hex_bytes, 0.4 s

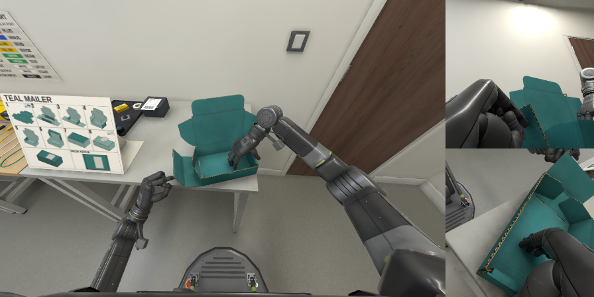R 99 506 376, 20 98 6, -94 21 -25, 96, tips 15 -9 124, 21 101 126, 4 102 125, -13 102 122, -28 101 104. L -178 470 280, 74 10 66, 15 94 -32, 0, tips 21 -44 80, 17 -49 125, 7 -43 74, -10 -40 67, -22 -39 60. Base. Camera 1384, 0 74 67, 100 0 0

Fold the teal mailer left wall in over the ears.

8017FF80580080080001F8008008008008008008008008008008008008008008008467C2856800800800FFF800800800800800800800800800800800800800800800800800800
